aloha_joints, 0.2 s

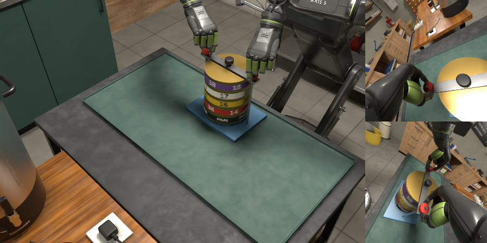R joints 102 37 -89 85 117 -67 -31, 514 -83 231, 0 -1 -100, 21 98 0, 11, tips 15 29 124, 17 66 125, 6 43 71, -10 40 63, -21 39 57. L joints 111 30 -97 105 72 -91 94, 513 106 231, 0 -1 -100, -94 -34 0, 11, tips 16 -29 124, 16 -66 125, 6 -43 70, -10 -40 62, -21 -39 56. Torso joints 407. Camera 1241 614 899, -47 -54 -70, -73 68 -3
[1.940, 0.529, -1.689, 1.837, 1.249, -1.592, 1.634, 0.11, 0.016, -0.029, 0.124, 0.016, -0.066, 0.125, 0.006, -0.043, 0.070, -0.010, -0.040, 0.062, -0.021, -0.039, 0.056, 1.773, 0.643, -1.546, 1.491, 2.035, -1.164, -0.545, 0.11, 0.015, 0.029, 0.124, 0.017, 0.066, 0.125, 0.006, 0.043, 0.071, -0.010, 0.040, 0.063, -0.021, 0.039, 0.057, 0.407]

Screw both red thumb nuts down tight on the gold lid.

[1.931, 0.563, -1.678, 1.856, 1.241, -1.536, 1.537, 0.00, 0.018, -0.061, 0.110, 0.020, -0.035, 0.112, 0.006, -0.043, 0.067, -0.010, -0.040, 0.059, -0.020, -0.039, 0.054, 1.794, 0.662, -1.570, 1.543, 1.982, -1.113, -0.412, 0.00, 0.018, 0.060, 0.111, 0.021, 0.034, 0.111, 0.006, 0.043, 0.069, -0.010, 0.040, 0.061, -0.020, 0.040, 0.055, 0.407]
